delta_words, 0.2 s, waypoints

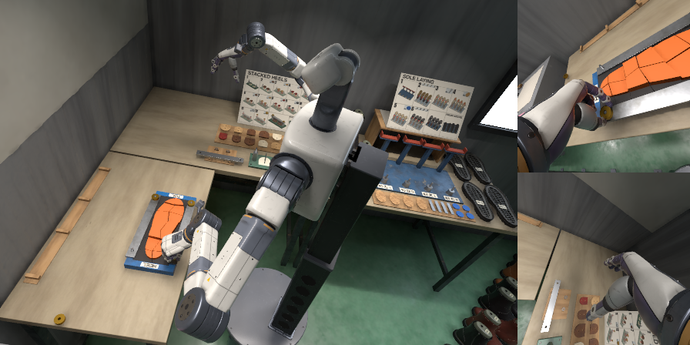R -38 634 1244, 0 100 0, -90 0 44, 96, tips 15 -12 123, 21 106 124, 4 106 125, -13 107 122, -28 104 102. L -135 1010 612, 0 100 0, 99 0 14, 4, tips 0 -33 124, 29 -59 126, 7 -45 70, -10 -42 62, -22 -41 56. Camera 1066, 11 68 73, 99 -16 0

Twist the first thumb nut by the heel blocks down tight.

R right 0 L left 1 near 1 open 2t496501500i504498500m500500499r500500500l500500499
